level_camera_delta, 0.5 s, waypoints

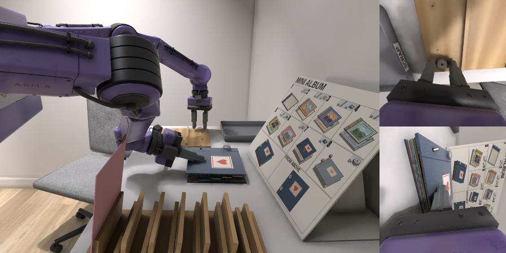R 27 306 676, 92 37 16, 36 -93 6, 0. L 41 316 1021, 0 100 0, -96 0 29, 36. Base. Camera 348, 0 30 95, 100 0 0

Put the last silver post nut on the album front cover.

R500501500500500500500 L502507500500500500503 B500500500
